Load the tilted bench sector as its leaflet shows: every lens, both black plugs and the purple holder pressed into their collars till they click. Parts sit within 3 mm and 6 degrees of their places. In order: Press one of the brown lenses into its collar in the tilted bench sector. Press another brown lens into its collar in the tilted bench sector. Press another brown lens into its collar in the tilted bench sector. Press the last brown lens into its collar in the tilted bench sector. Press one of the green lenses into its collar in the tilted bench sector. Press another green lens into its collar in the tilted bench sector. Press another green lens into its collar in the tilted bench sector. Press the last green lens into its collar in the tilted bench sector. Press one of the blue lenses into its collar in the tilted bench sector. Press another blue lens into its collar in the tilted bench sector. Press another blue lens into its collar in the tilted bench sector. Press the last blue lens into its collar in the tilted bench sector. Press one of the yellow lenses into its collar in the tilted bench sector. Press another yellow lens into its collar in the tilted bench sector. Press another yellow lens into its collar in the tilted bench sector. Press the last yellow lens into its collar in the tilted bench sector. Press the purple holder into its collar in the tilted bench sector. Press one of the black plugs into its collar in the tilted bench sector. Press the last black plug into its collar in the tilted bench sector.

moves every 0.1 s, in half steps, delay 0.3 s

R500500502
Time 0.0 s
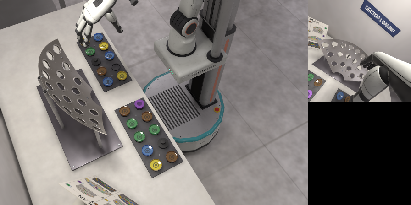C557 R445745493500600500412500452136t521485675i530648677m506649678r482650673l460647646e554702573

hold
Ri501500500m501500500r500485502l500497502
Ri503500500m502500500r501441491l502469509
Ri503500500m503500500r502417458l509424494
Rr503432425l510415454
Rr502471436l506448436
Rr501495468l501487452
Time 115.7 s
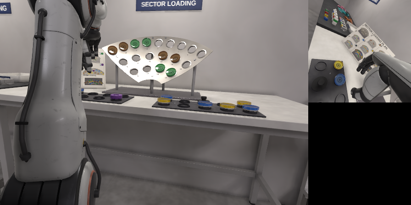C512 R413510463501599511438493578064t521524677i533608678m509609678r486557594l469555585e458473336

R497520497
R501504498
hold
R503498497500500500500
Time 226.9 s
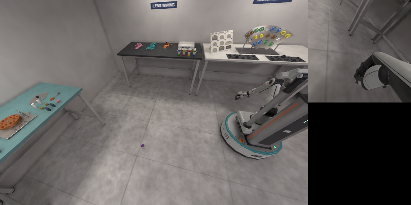C547 R857849581501600502443499582000t522564675i534574678m509572677r486559581l469559574e852702501

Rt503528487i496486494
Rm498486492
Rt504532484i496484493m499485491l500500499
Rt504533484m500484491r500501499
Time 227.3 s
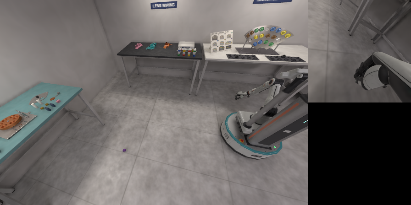C547 R857849581501600502443499582000t522564675i534574677m508572677r486560581l469559574e852702501

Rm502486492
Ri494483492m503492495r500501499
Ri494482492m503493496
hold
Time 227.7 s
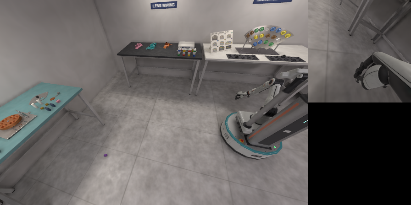C547 R857849581501600502443499582000t522569674i535575678m504564673r486561580l469559573e852702501

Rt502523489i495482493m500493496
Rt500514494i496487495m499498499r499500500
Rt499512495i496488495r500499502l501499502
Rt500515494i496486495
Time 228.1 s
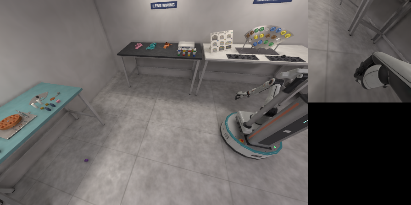C547 R857849581501600502443499582000t524569674i535577679m509565674r486561580l469559573e852702501

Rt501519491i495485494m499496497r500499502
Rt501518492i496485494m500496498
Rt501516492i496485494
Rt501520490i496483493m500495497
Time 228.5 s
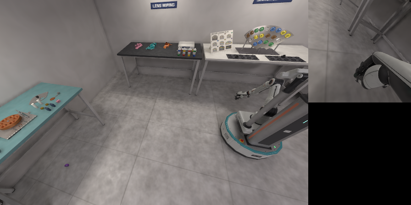C547 R857849581501600502443499582000t524569674i535578679m508565674r486560582l469558574e852702501

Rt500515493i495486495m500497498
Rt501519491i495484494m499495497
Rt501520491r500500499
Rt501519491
